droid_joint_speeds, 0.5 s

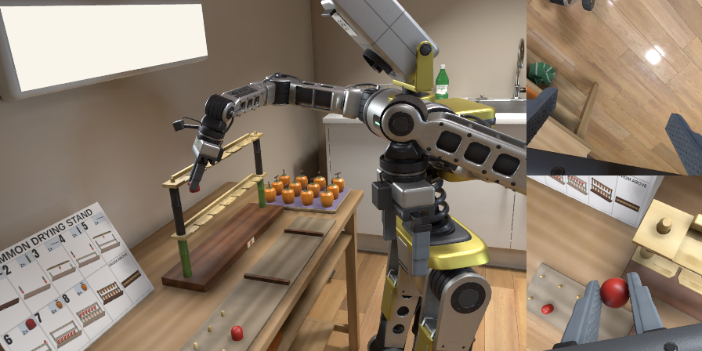R joints 103 34 -98 90 -100 71 50, 575 -132 1105, 45 7 -89, 16 -99 0, 27. L joints 106 107 -77 134 -73 113 -151, 220 400 1131, 0 0 -100, 0 100 0, 110. Torso joints 483. Base. Camera 477 1035 1489, -7 -95 -31, -99 10 -9

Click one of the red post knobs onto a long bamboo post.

[0.09, 0.06, 0.07, -0.29, 0.12, 0.12, -0.23, 1.00, 0.00, 0.00, 0.00, 0.00, 0.00, 0.00, 0.00, 0.00, 0.000, 0.000, 0.000, 0.000]
